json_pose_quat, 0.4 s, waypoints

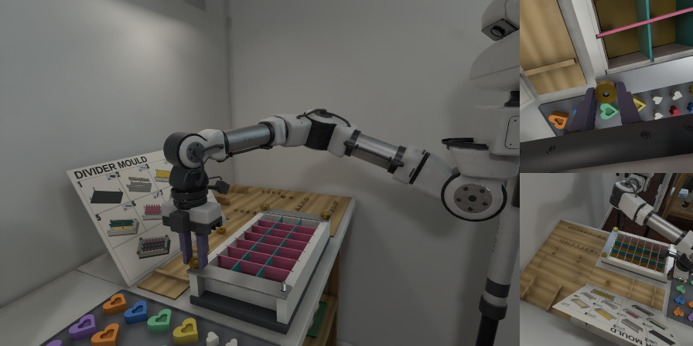R 746 300 93, 0 1 -100, -100 1 0, 27. Base. Camera 401 711 397, 42 -88 -24, -91 -42 -3
{"arm": {"position": [0.746, 0.300, 0.093], "rotation": [0.003, -0.702, 0.712, 0.001], "gripper": 0.027}, "base": [0.000, 0.000, 0.000]}

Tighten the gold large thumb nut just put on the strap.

{"arm": {"position": [0.746, 0.298, 0.093], "rotation": [0.003, -0.681, 0.733, 0.001], "gripper": 0.038}}
